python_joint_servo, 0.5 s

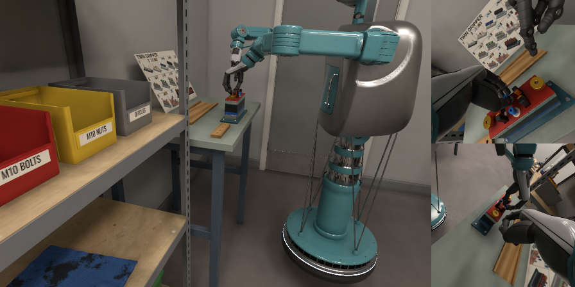R joints 106 41 -96 79 117 -68 -47, 553 -186 1014, -1 -12 -99, 16 98 -12, 0, tips 32 78 95, 29 110 122, 6 40 64. L joints 101 14 -97 94 54 -73 79, 553 -15 972, 3 -1 -100, -99 16 -3, 7, tips 15 -36 124, 24 -57 125, 6 -58 125. Torso joints 286. Base. Camera 473 1230 1210, 11 -92 -37, -99 -13 3
right.servo_j([1.851, 0.717, -1.677, 1.384, 2.048, -1.189, -0.822])
right.gripper.move(0.000)
right.move_thumb(0.032, 0.078, 0.095)
right.move_index(0.029, 0.110, 0.122)
right.move_middle(0.006, 0.040, 0.064)
left.servo_j([1.763, 0.241, -1.699, 1.642, 0.947, -1.268, 1.385])
left.gripper.move(0.007)
left.move_thumb(0.015, -0.036, 0.124)
left.move_index(0.024, -0.057, 0.125)
left.move_middle(0.006, -0.058, 0.125)
torso.move(0.286)
base.move(0.000, 0.000, 0.000)

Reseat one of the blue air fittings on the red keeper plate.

right.move_index(0.029, 0.110, 0.121)
right.move_middle(0.006, 0.039, 0.065)
left.servo_j([1.767, 0.242, -1.695, 1.642, 0.953, -1.272, 1.382])
left.gripper.move(0.008)
left.move_index(0.024, -0.059, 0.125)
